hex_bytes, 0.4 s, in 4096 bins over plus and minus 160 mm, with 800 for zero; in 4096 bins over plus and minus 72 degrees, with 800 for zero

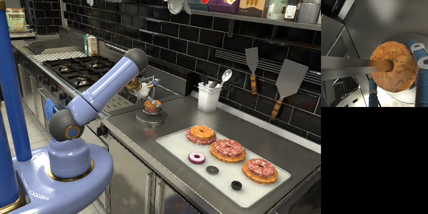R -15 561 1351, 54 65 54, -36 75 -56, 137, tips 0 -112 126, 63 35 149, -41 20 147. Base. Camera 673, 2 41 91, 100 -6 0

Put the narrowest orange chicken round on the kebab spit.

800800800800800800000800800800A0A8D47725F489B81F800800800
